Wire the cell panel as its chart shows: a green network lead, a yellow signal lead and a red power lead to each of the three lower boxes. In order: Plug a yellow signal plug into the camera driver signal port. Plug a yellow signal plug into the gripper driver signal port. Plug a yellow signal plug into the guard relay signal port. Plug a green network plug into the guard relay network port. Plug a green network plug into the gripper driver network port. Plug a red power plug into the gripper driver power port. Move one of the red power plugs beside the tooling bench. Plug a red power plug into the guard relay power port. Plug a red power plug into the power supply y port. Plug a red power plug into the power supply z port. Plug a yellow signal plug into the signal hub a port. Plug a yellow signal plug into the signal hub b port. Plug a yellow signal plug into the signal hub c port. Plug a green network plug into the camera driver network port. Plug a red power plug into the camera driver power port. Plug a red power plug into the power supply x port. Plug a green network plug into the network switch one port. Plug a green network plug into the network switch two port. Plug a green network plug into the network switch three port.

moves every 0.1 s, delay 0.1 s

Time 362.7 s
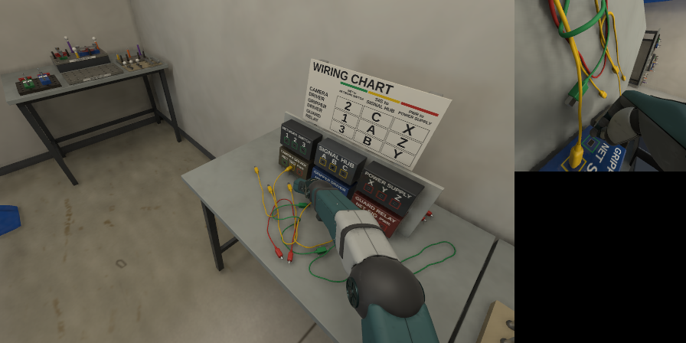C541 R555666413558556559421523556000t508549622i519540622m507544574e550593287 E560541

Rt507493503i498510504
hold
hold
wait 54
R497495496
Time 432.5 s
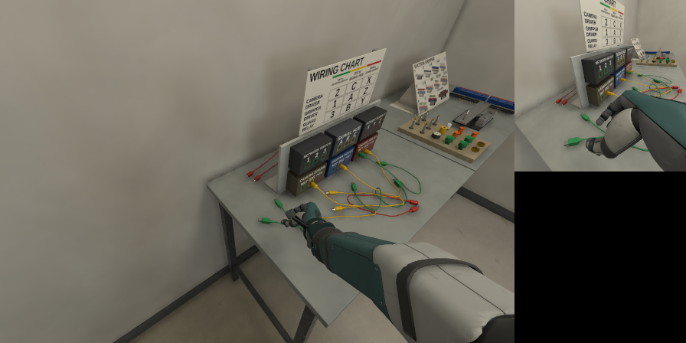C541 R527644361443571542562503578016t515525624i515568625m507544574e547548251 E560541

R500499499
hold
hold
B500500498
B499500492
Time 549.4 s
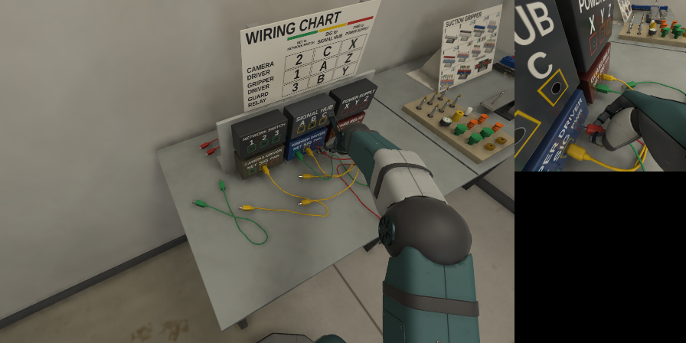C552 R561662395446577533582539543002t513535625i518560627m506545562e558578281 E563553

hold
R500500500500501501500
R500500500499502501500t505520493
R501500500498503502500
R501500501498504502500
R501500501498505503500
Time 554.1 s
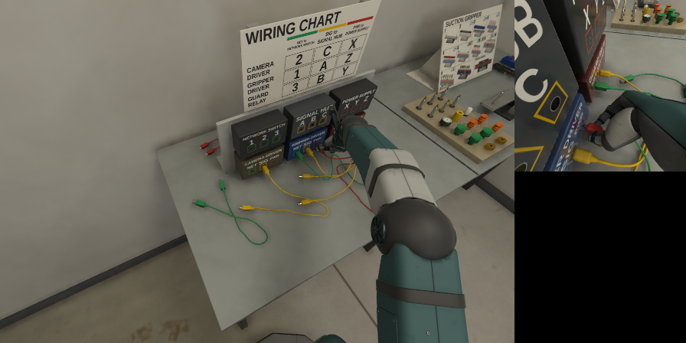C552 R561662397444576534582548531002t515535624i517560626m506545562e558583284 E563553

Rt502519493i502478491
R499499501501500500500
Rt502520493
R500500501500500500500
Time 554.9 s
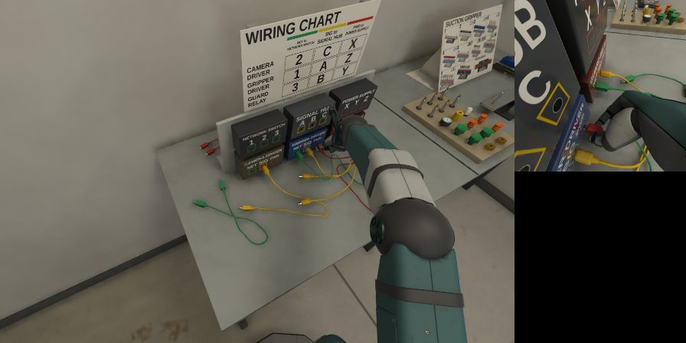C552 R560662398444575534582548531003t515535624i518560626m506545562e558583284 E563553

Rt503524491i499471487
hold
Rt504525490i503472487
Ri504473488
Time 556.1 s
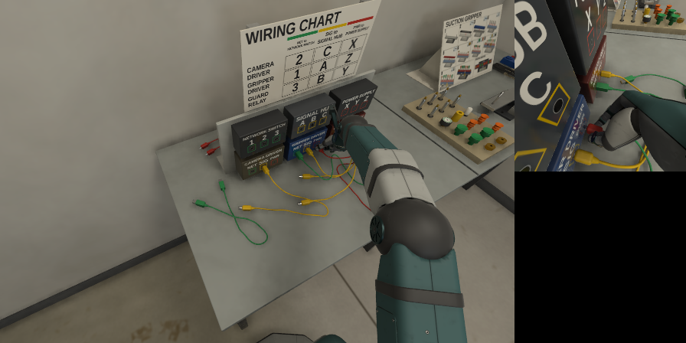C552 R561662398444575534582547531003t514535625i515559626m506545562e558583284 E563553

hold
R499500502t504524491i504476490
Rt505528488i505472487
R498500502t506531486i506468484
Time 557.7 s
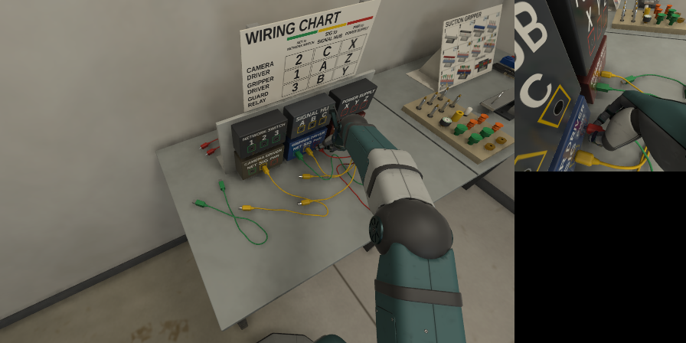C552 R560662398444575534582548531003t514535625i518560626m506545562e558584284 E563553

R498500502t505528488i504470486
R499500502t507532485i507467483
R499500503t507536482i508464480
R498500503t508539480i508461477
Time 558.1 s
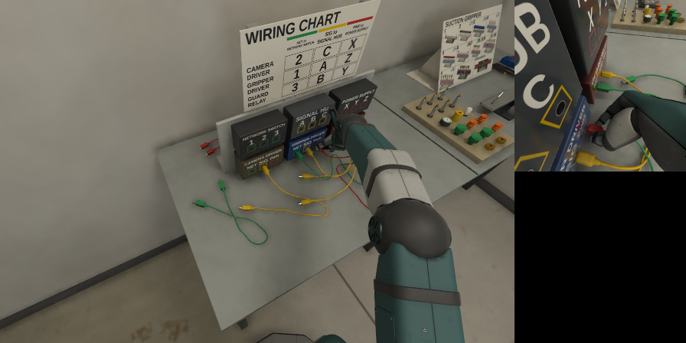C552 R560662399444575534582548531002t513536624i516560626m506545562e558584285 E563553

R498500503i509460477
R497500503
hold
R497500503
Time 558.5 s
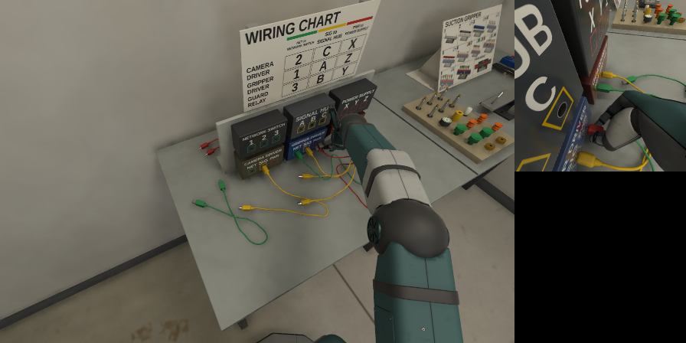C552 R560662399444575534582548531002t512536624i515560626m506545562e558585285 E563553

hold
R497500503
hold
R496500504
R496500505
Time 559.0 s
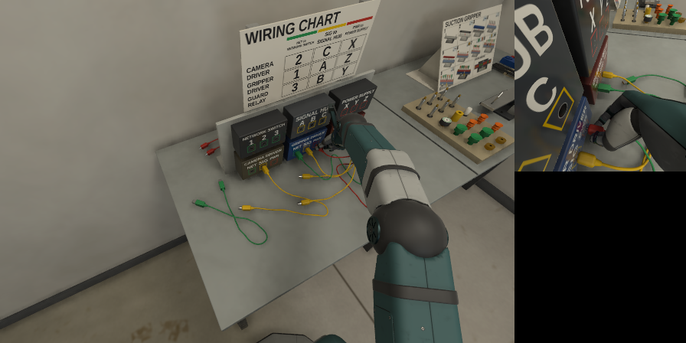C552 R560662399444575534582548531002t512536624i515560626m506545562e558586285 E563553

hold
R499500500500500500500
Rt512538480
hold
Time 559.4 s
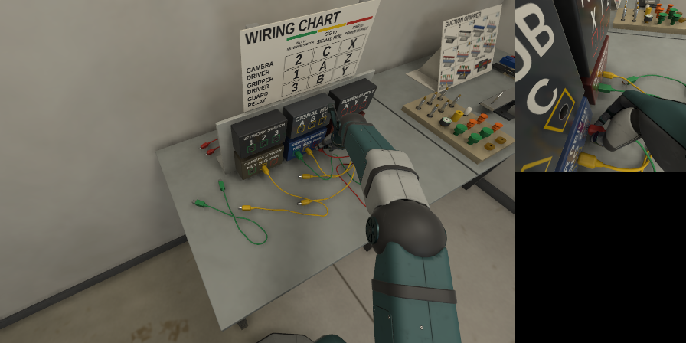C552 R560662400444575534582548531001t511536624i516560626m506545562e558586285 E563553

hold
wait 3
R497500502
R496500503
R496499503
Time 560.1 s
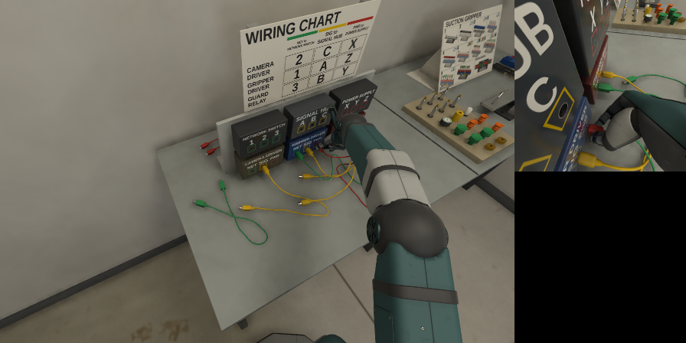C552 R560662399444575533582548530002t512536624i515560626m506545562e558586285 E563553

R496499504
R496499505
hold
R496500504
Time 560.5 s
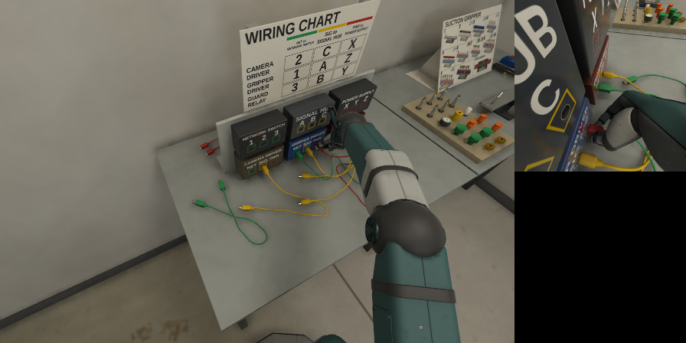C552 R560662400443575533582548530001t512536624i515560626m506545562e558587286 E563553

R495500504
R495500505
hold
R495500505
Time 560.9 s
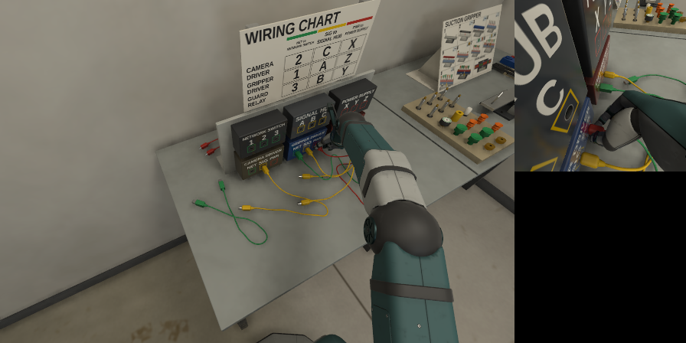C552 R559662401443575533582548530001t512536624i515560626m506545562e557588286 E563553

R495501506501499500500
hold
R494501507t509538479
R499501501500500500500
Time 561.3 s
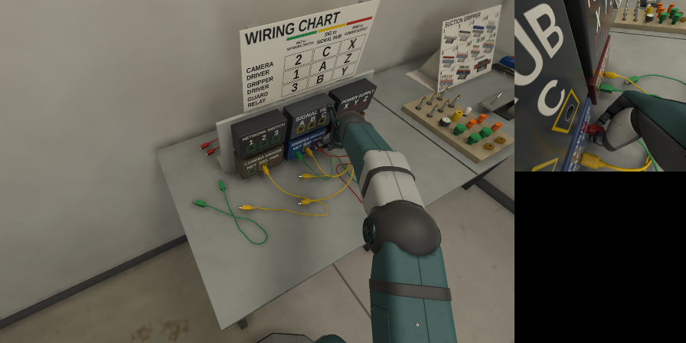C552 R559662401443575533582548531001t511536624i515560626m506545562e557588287 E563553

hold
hold
hold
R498501502
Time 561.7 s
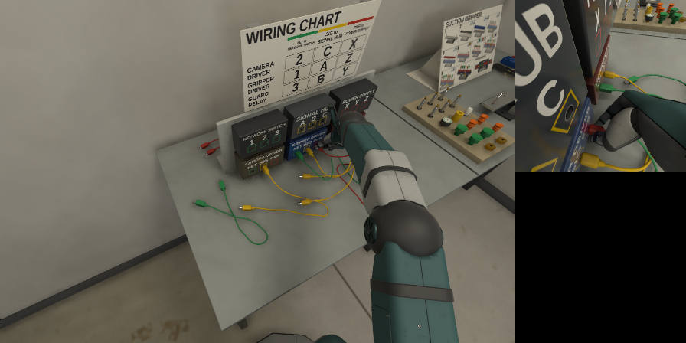C552 R560662401443576533582548530001t511537624i515560626m506545562e558588286 E563553

R499501502
R499501501
hold
R500501500500500500500
R500501499
R501501498
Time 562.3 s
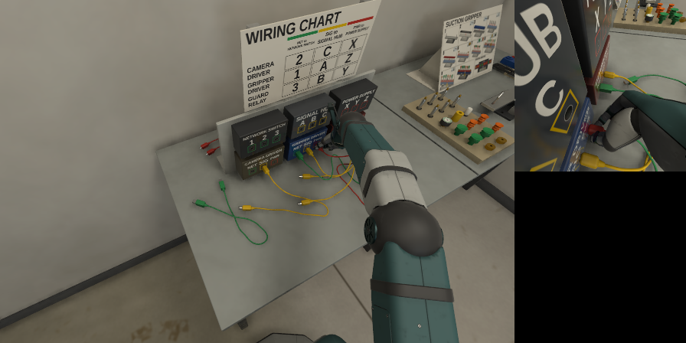C552 R560662400443576533582548530001t511536624i515560626m506545562e558587286 E563553

Rt507536482i508463480
R501500497t507537481i508462479
R501501496t507539479i508461477
R502501496
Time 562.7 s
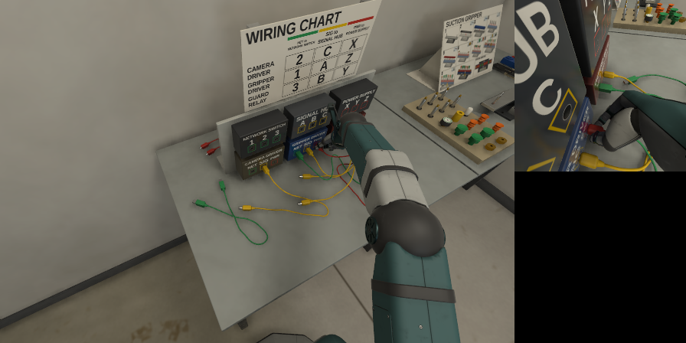C552 R560662400444576533582548530002t512536624i516560626m506545562e558586285 E563553

hold
hold
hold
R500500499
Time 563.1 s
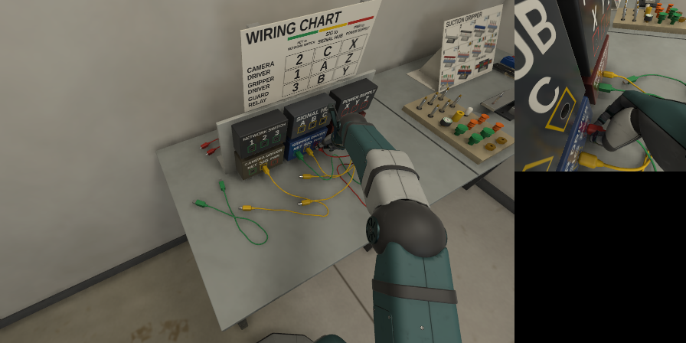C552 R560662399444575533582548530002t513536624i516560626m506545562e558586285 E563553

R500500501t504530487i505469485
R499500501t501511497i501489497
R499500501t501499500i500501500
Rt501497500i500503500
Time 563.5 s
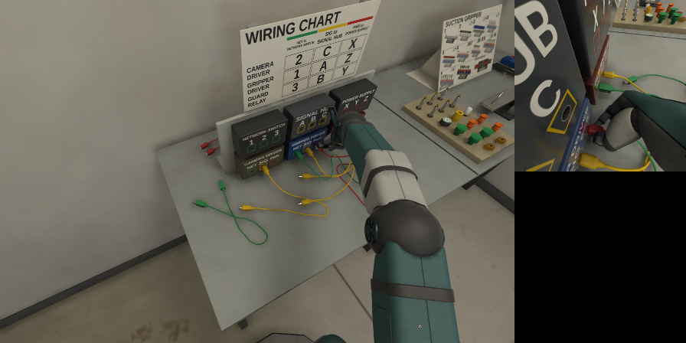C552 R560662400443576533582548530003t511535624i516561626m506545562e558587286 E563553

Rt501495500i500504500
Rt503489500i500510499m500499505
Rt503491500i499508499m500499504
Rt502495500i499503499m500499507
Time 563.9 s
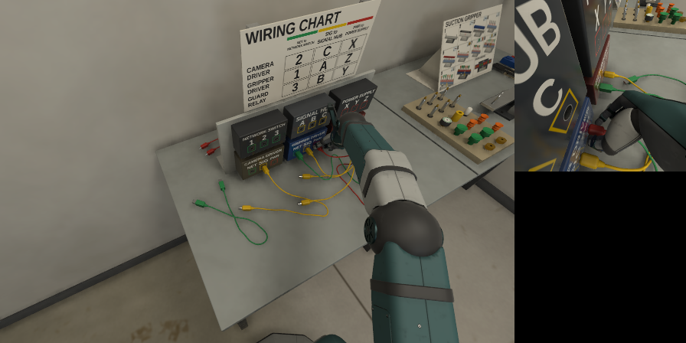C552 R560662400443576533582548530014t513527624i516568626m506544565e558587286 E563553

Rm500500506
Rt501501500m500500506
R501499499m500500502
R504494498i500499500m500500502
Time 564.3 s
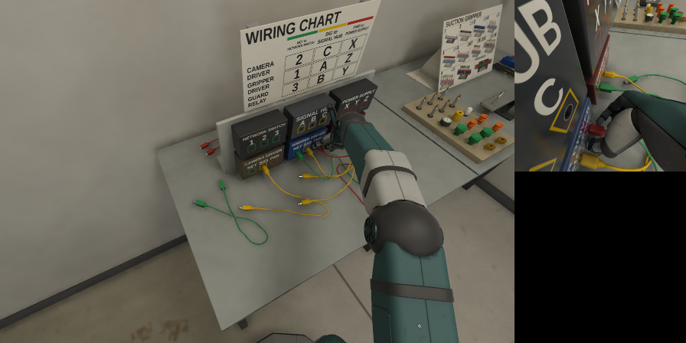C552 R560662400443576533582548530017t515525624i515569625m507544572e558587286 E563553

R509488495
R515482489500500499500m500500502
R519477482500500499500
R517471475501499498500
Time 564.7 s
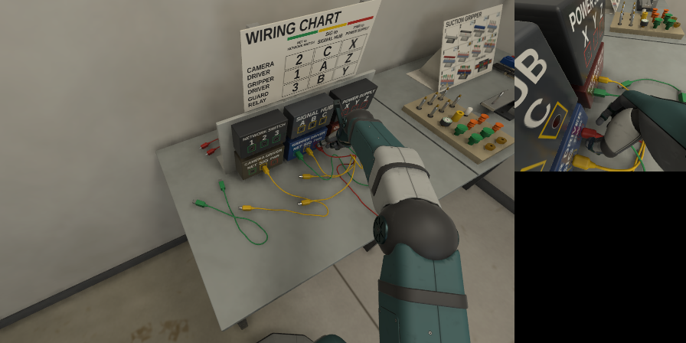C552 R564657397444576533583547530016t515525624i515569625m507544574e559583283 E563553

R510466470503496496500
R504463468505493495500
R499464468506491493500
R496465468508490493500
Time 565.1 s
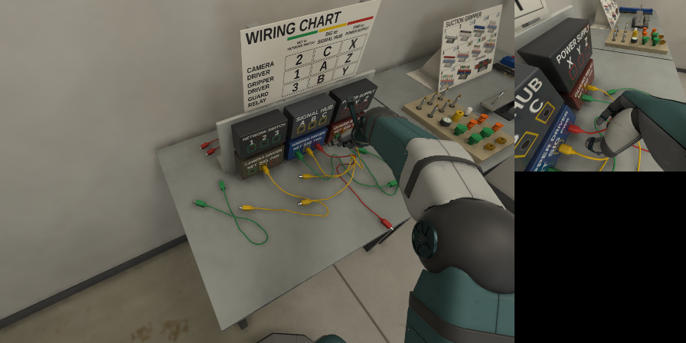C552 R568643385447577534583540538016t515525624i515569625m507544574e560564273 E563553

R495465467508490492500
R501466465506492492500
R508468465504493492500
R514471465503495493500
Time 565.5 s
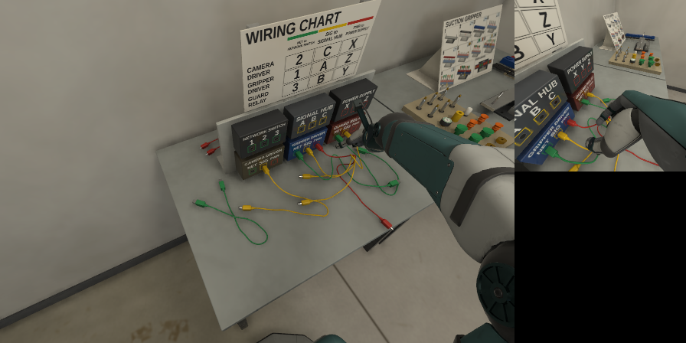C552 R568629371451579536581526552016t515525624i515569625m507544574e558548256 E563553

R518473465502497493500
R521474464501498494500
R523475465501499494500
R526478464500500494500
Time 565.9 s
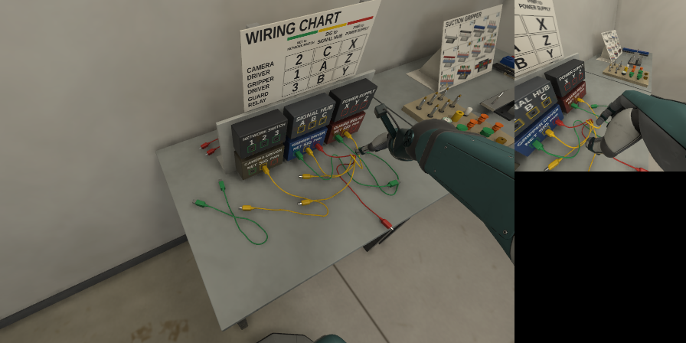C552 R576617356458583537581516556016t515525624i515569625m507544574e558539240 E563553

R528480463500501494500
R529482463500501494500
R530483464500502494500
R531485465499503495500
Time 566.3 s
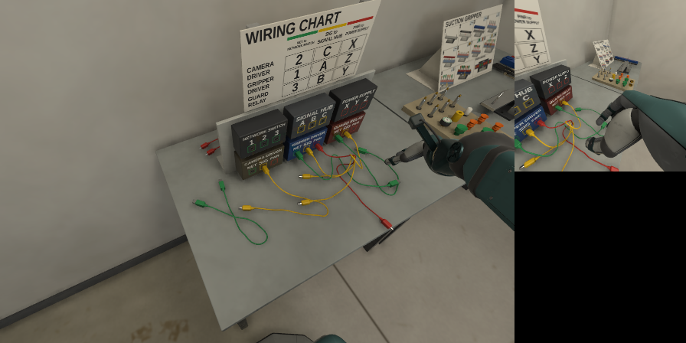C552 R587609341466585539583508556016t515525624i515569625m507544574e556534225 E563553

R531487466499504496500
R531488466499505496500
R532488466499505496500
R533489466498505496500
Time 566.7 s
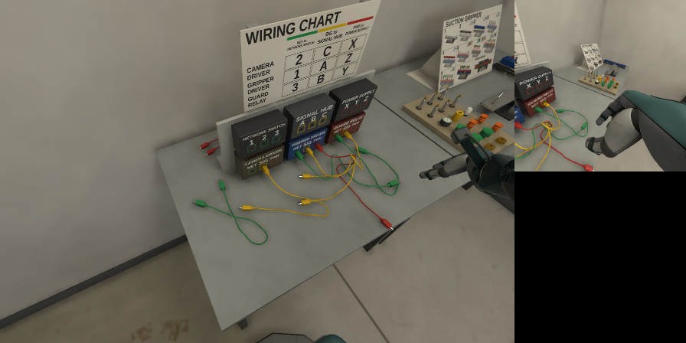C552 R600604327473588540586503550016t515525624i515569625m507544574e554532214 E563553

R533490466498506496500
R534491467498507497500
R536491467498507497500
R539494466498508497500
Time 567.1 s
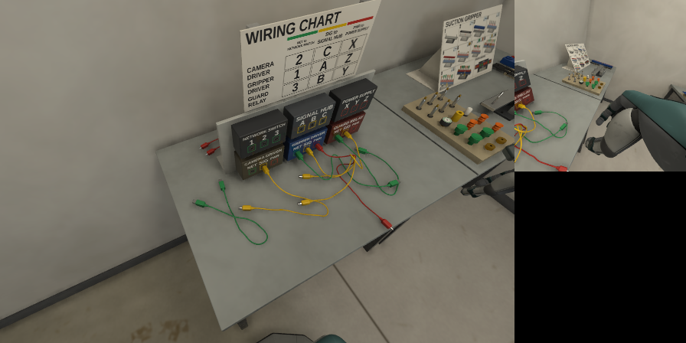C552 R613600314481590540590500543016t515525624i515569625m507544574e551531207 E563553

R540495467498508497500
R538496470498508497500
R534496474498507498500
R526498480498505498500
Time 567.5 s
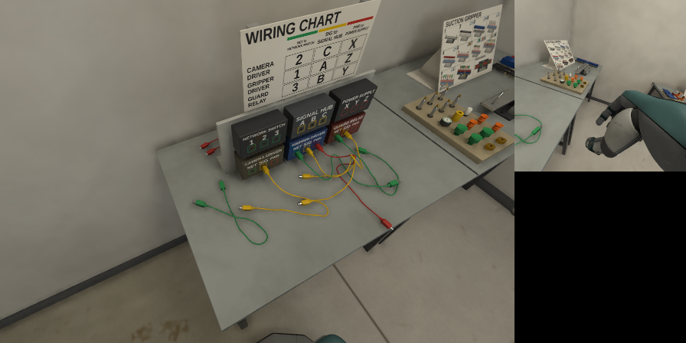C552 R629598301489591540595497532016t515525624i515569625m507544574e549531205 E563553

R518499486499503499500
R510500492499502499500
R505500496
hold
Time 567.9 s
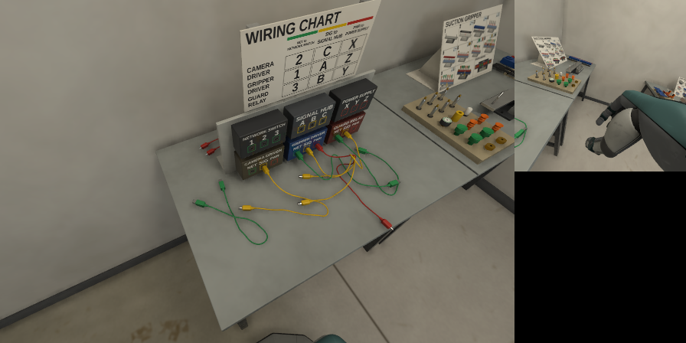C552 R635597297492592539596496529016t515525624i515569625m507544574e550531206 E563553

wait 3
R500500499
hold
hold
R501500500
hold
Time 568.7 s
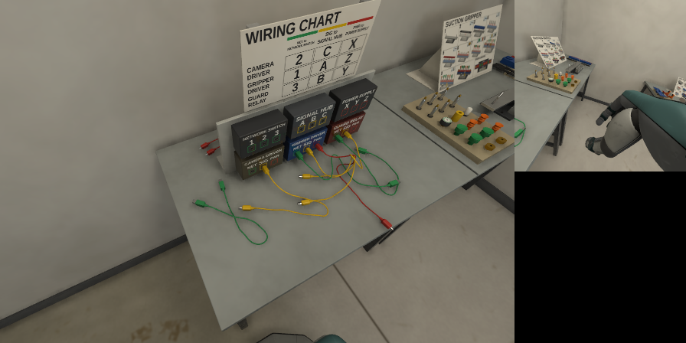C552 R635597296492592539596496529016t515525624i515569625m507544574e550531205 E563553

hold
B501500500
B505500499
R500500500 B511500499
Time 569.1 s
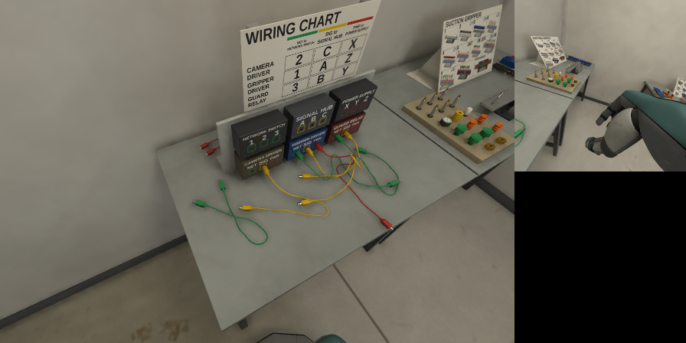C552 R635597296492592539596496528016t515525624i515569625m507544574e550531206 E563553

B517500499
B522500499
B528500498
B533500498
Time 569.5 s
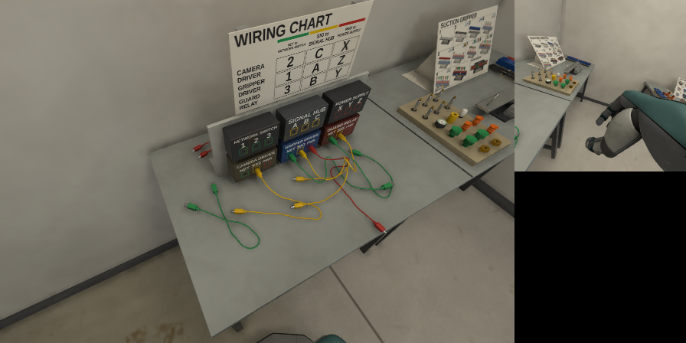C552 R635597296492592539596496528016t515525624i515569625m507544574e549531205 E563553

B539500498
B544500498
B548500497
B552500497
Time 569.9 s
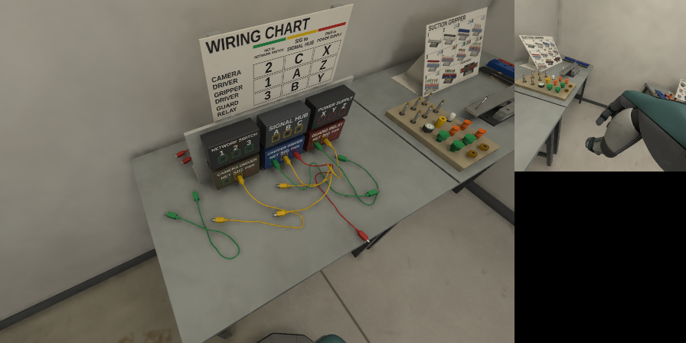C552 R635597296492592539596496528016t515525624i515569625m507544574e548531204 E563553

B557500496
B561500496
B564500496
B568500496
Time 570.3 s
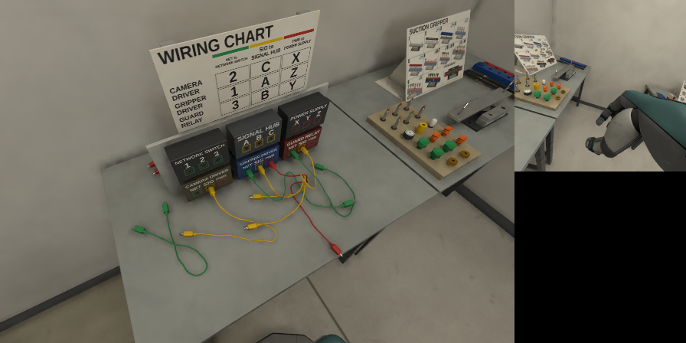C552 R635597296492592539596496528016t515525624i515569625m507544574e547531204 E563553

B571500496
B573500496
B574500496
B576499495
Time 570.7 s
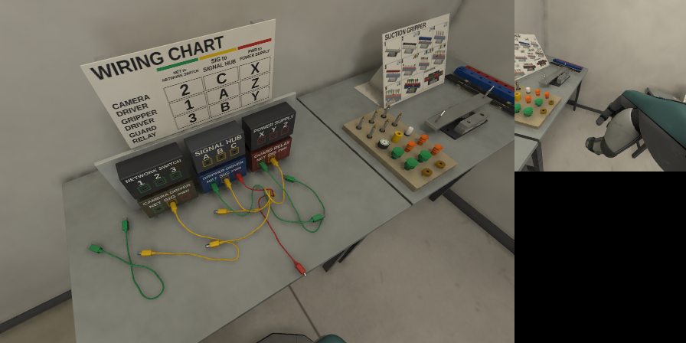C552 R635597296492592539596496528016t515525624i515569625m507544574e546531204 E563553

B577499495
B577500497
B577500498
B577500496
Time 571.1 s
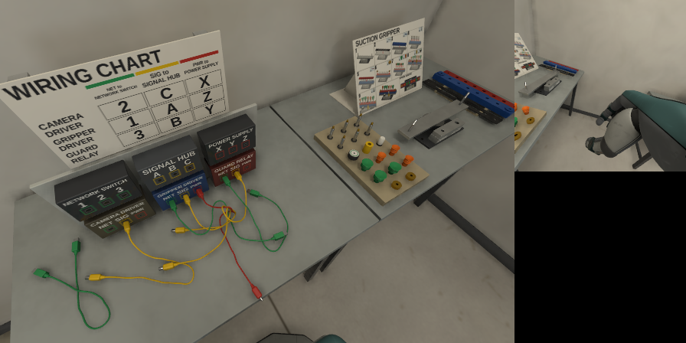C552 R635597296492592539596496528016t515525624i515569625m507544574e546531204 E563553

B576500495
B575500496
B574500495
B572499496
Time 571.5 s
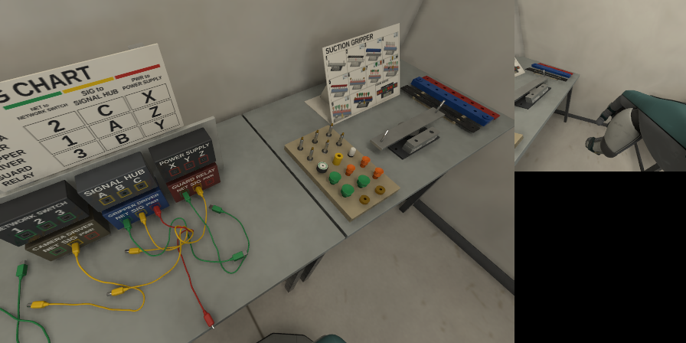C552 R635597296492592539596496528016t515525624i515569625m507544574e546531204 E563553

B569499496
B566500498
B563500498
B559500497
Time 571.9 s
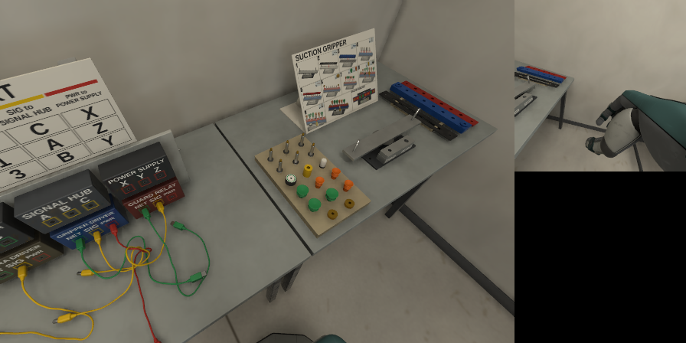C552 R635597296492592539596496528016t515525624i515569625m507544574e547531204 E563553

B555500496
B551500497
B547500497
B542500498
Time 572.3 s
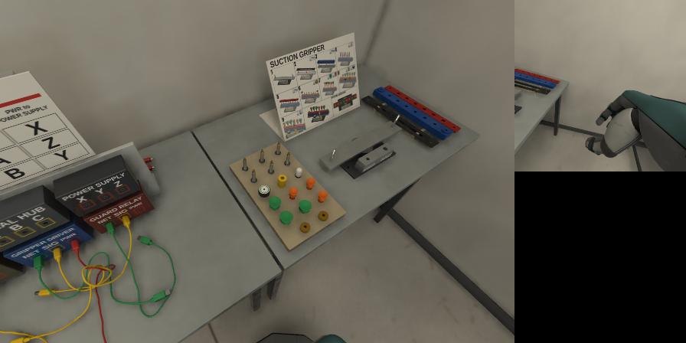C552 R635597296492592539596496529016t515525624i515569625m507544574e548531204 E563553

B536500498
B531500498
B526500498
B520500499
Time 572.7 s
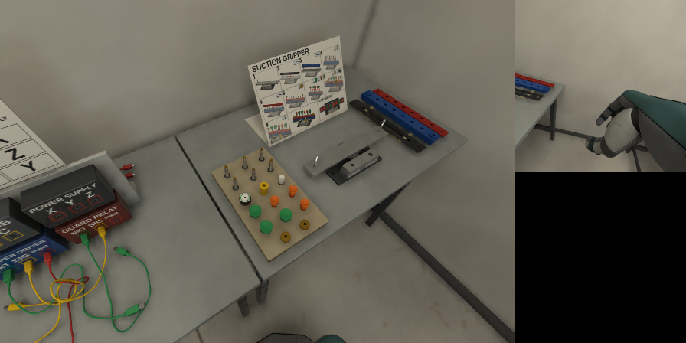C552 R635597296492592539596496529016t515525624i515569625m507544574e549531205 E563553

B514500499
B508500500
hold
B501500505
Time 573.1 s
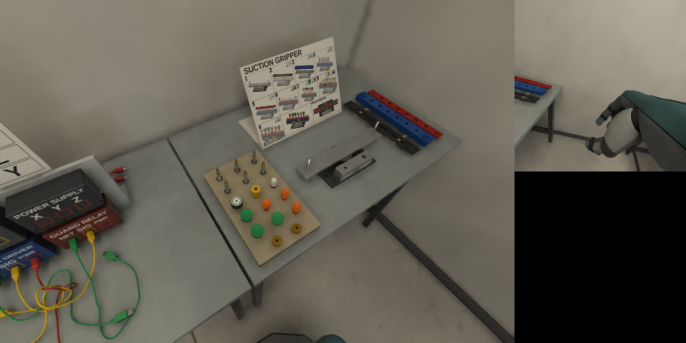C552 R635597296492592539596496529016t515525624i515569625m507544574e549531205 E563553

B502500511
B503500519
B503500525
R499500500 B504500531
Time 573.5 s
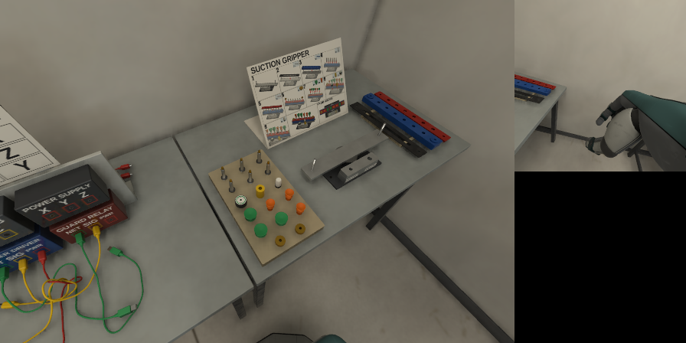C552 R635597296492592539596496529016t515525624i515569625m507544574e550531205 E563553

B506500537
B507500544
B507500550
B508500555
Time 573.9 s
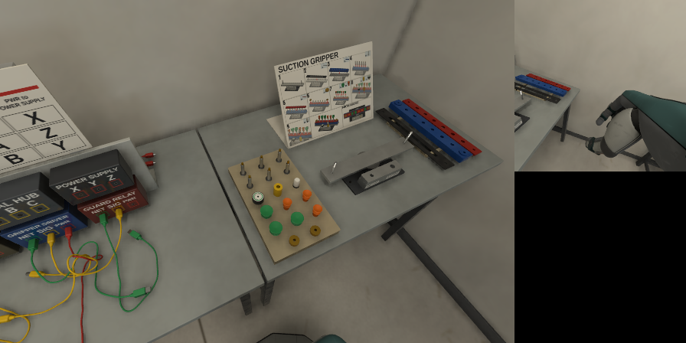C552 R635597296492592539596496529016t515525624i515569625m507544574e549531205 E563553

B509500560
R500500501 B510500565
B511500570
B511501574
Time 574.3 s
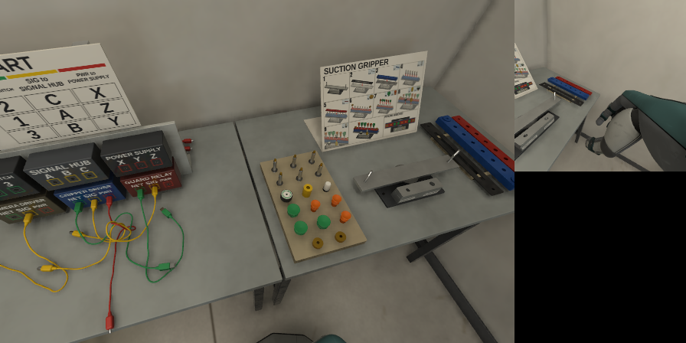C552 R635597296492592539596496529016t515525624i515569625m507544574e549531205 E563553

B511501578
B512501580
B513501582
R500500501500500500500 B513501586
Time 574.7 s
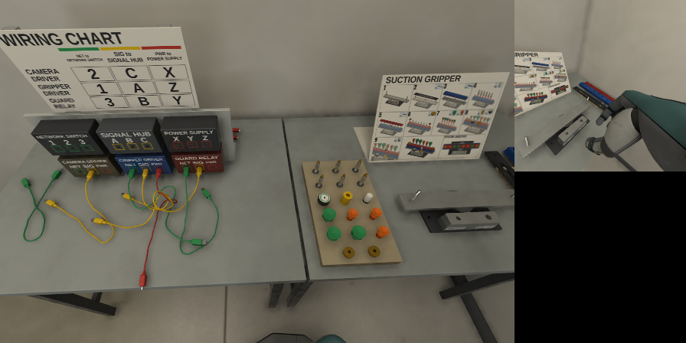C552 R635597296492592539596496529016t515525624i515569625m507544574e549531205 E563553

B513501588
B513501588
B514501589
B514501589
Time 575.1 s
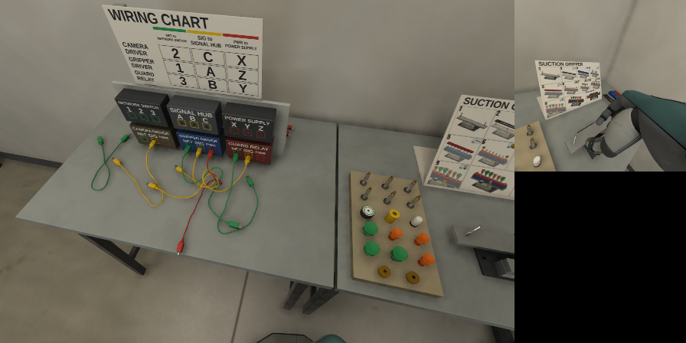C552 R635597297492592539596496529016t515525624i515569625m507544574e549531205 E563553

B513501589
B513501588
B513501586
B513501583
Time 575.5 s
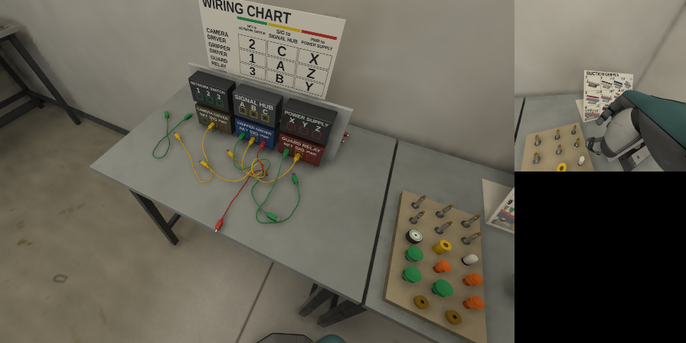C552 R635597297492592539596496529016t515525624i515569625m507544574e550531205 E563553

B512501581
B511501578
B511501575
B511501570
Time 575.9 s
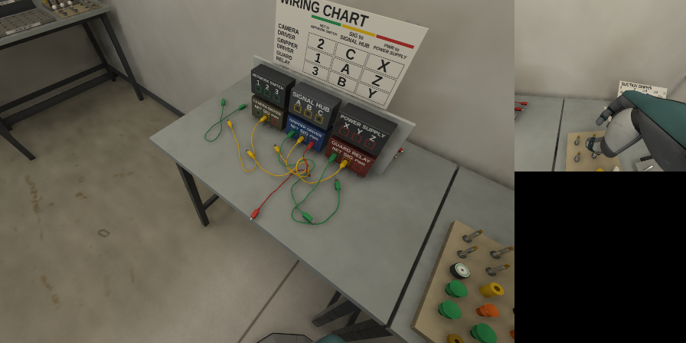C552 R635597297492592539596496529016t515525624i515569625m507544574e550531205 E563553

B510501566
R500500500 B509501561
B509501556
B508501550
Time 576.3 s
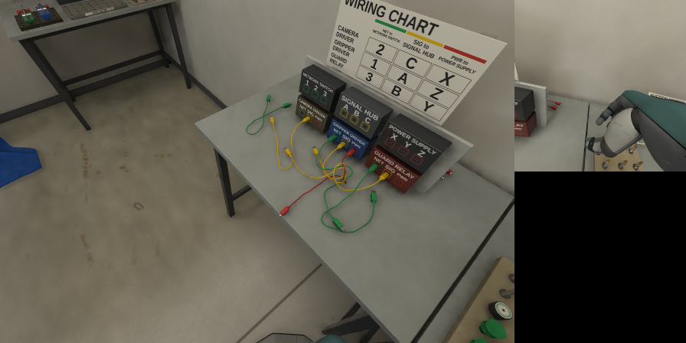C552 R635597296492592539596496529016t515525624i515569625m507544574e550531205 E563553

R501500500 B507501544
R500500499 B505501538
B505500531
B504500525
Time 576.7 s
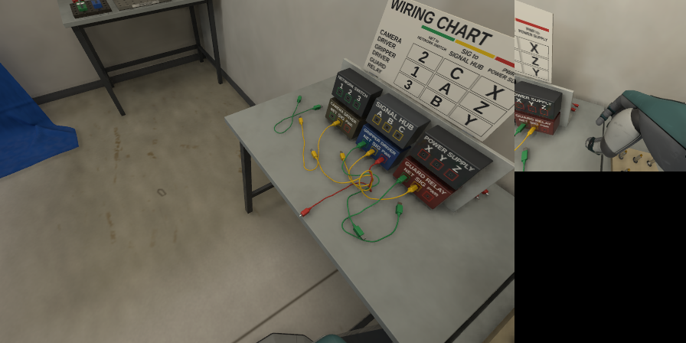C552 R635597296492592539596496529016t515525624i515569625m507544574e550531205 E563553

B503500519
B501500513
R500499499
hold
